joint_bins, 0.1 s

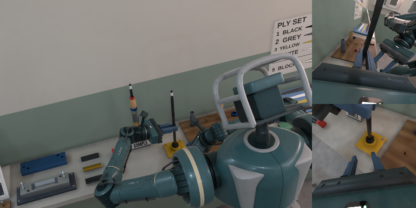R joints 68 17 -91 113 -148 66 59, 417 102 49, 48 48 -73, 70 -71 0, 42. L joints 43 51 -51 89 -39 58 -85, 488 130 125, 7 -98 -17, -100 -8 0, 11. Torso joints 330. Base. Camera -699 475 1236, 76 -18 -62, -29 -95 -8

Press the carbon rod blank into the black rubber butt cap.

128 128 128 128 128 128 128 97 128 128 128 128 128 128 129 0 128 128 128 128
